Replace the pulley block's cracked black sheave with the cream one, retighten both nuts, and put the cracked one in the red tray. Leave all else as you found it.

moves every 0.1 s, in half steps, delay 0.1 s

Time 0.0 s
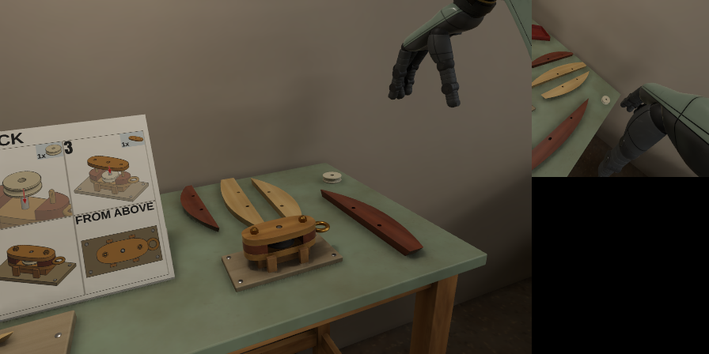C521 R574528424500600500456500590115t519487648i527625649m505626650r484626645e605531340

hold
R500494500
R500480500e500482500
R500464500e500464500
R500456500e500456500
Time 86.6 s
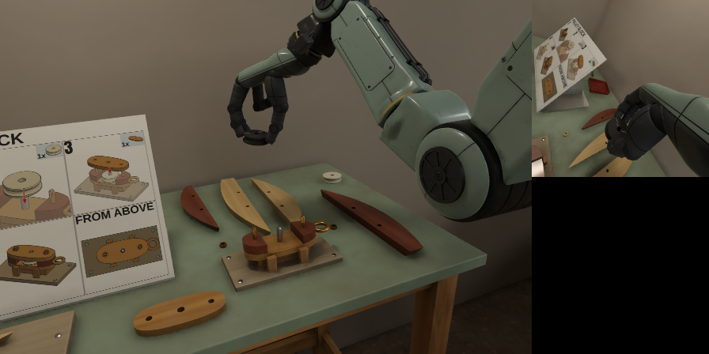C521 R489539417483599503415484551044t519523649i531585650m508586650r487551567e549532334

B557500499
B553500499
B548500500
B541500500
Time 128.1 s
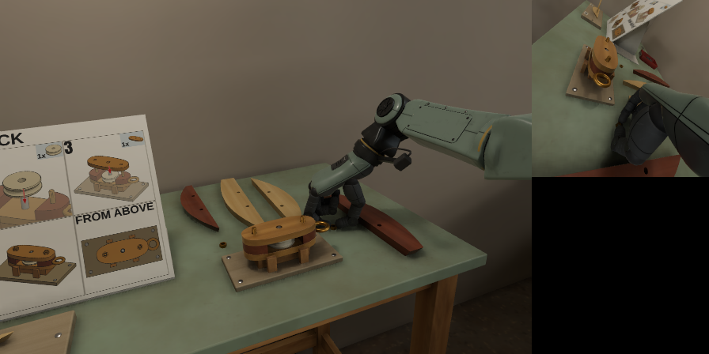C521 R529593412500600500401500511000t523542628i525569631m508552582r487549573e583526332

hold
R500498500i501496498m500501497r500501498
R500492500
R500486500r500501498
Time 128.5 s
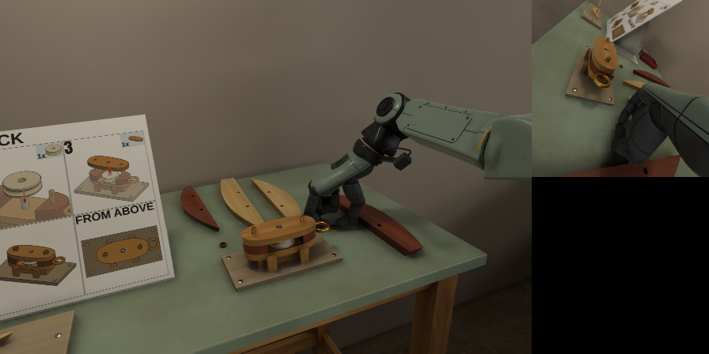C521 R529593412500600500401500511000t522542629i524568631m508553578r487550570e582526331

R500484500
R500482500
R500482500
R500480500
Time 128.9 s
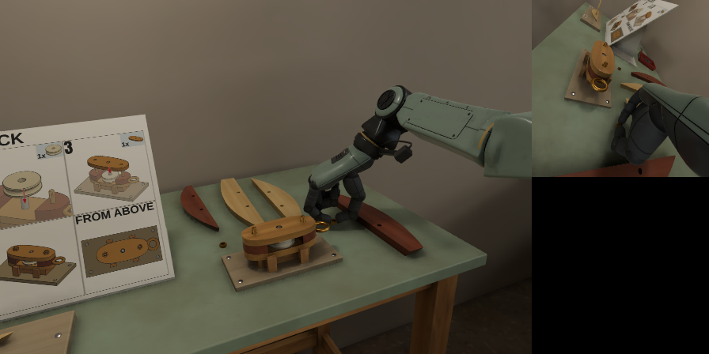C521 R529589412500600500401500511000t522542629i525568631m508553578r487551569e583526331

R500480500
R500482500
hold
hold
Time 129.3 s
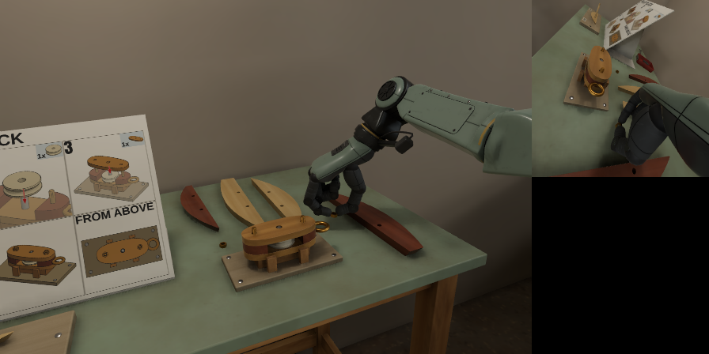C521 R529585412500600500401500511000t522542629i525568631m508553578r487551569e583526331

hold
hold
R491470489
R478442473500496500500
R462438453500494500500
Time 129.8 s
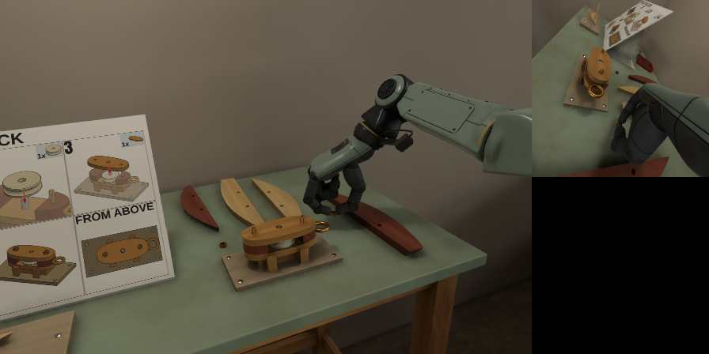C521 R528583411500600500401500511000t522542629i525568631m508553578r487551569e583527330

R448444437499492498500
R442452427499492498500
R443462429498492501500
R453482442498494501500
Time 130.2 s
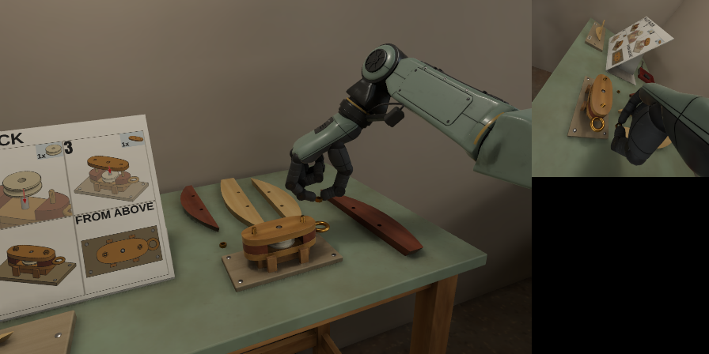C521 R518570399500600501400500506000t522542629i525568631m508553578r487551569e579531323

R467498459497496499500
R484502479
hold
hold
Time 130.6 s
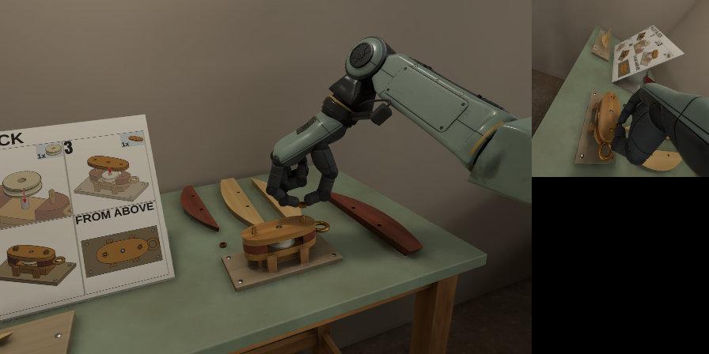C521 R511568389500600500400500503000t522542629i525568631m508553578r487551569e577533319

R500500500
R499502498
R501512497
R502520496
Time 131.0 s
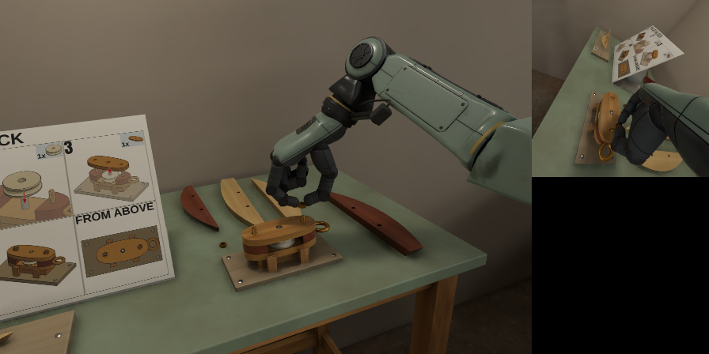C521 R510568389500600500400500503000t522542629i525568631m508553578r487551569e577533319

R502520499
R502516499
R500510500
R500508500
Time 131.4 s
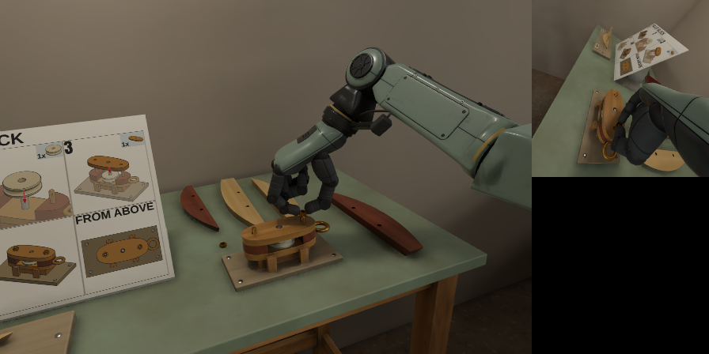C521 R511572389500600499400500503000t522542629i525568631m508553578r487551569e577533318

R500506500
R502508499500504500500
R502504499500526500500
R503502498500550500500
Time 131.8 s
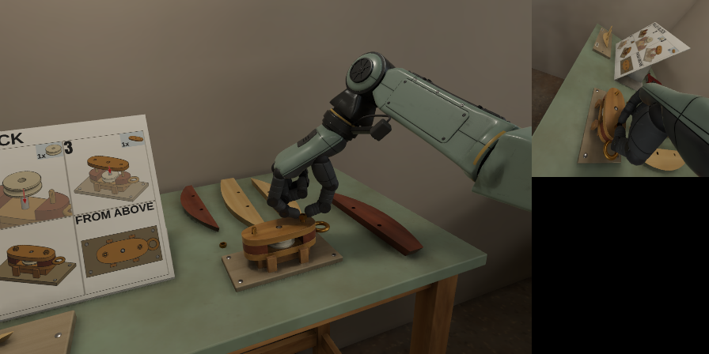C521 R511574389500600499400500504000t522542628i525569631m508553578r487551569e577534317

R503502498502564499500
R503502498502568499500
R503502498501568502500
R503502498501568502500
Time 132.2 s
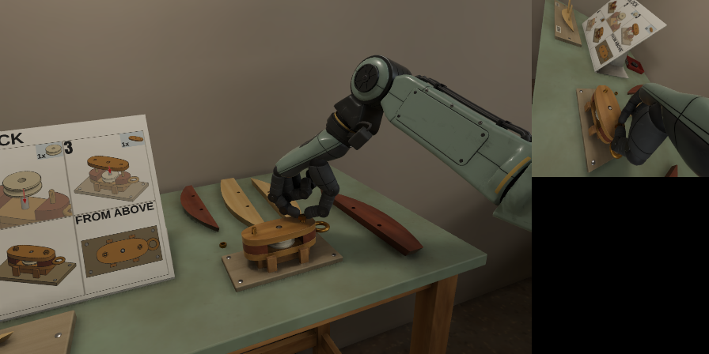C521 R511574389500600500412500547000t522542628i525569631m508553578r487551569e580539307

R503502498502568499500
R503502498501564497500
R503502498500560500500
R503502498500542500500
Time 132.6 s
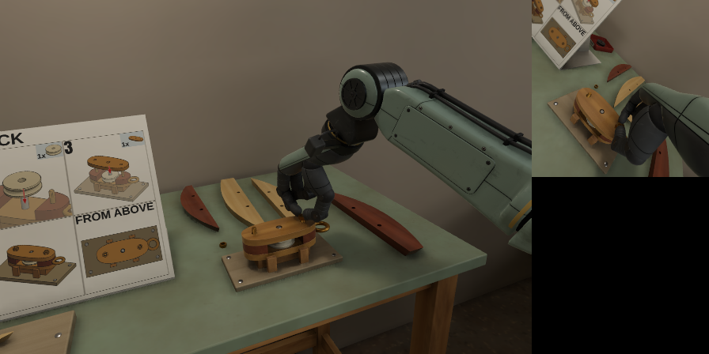C521 R512574389500600500445500584000t522542628i525569631m508553578r487551569e580541299

hold
Rt501502499
R502500499502500499500
hold
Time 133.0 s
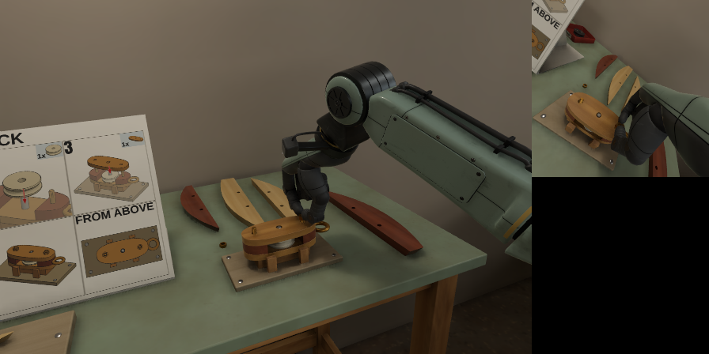C521 R512574389500600500462500592000t522542628i525569631m508553578r487551569e579542298

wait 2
Rt500501500i500498499
Rt500499500i500501500
hold
Rt500498500i500501500
Ri500501500
Rt500497500i500503500
Rt500495500i499508500m500500502r500499502
